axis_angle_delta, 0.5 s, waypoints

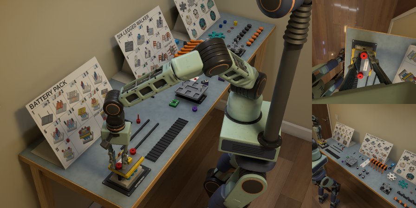R 440 337 114, 0 0 -100, 99 15 0, 24. Base. Camera 46 1272 1173, 21 -76 -61, -96 -27 1

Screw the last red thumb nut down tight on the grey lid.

position: 0.0 0.0 0.1; rotation: 0.00 0.00 -1.00 63.1; gripper: 1.2
base: 0.0 0.0 0.0
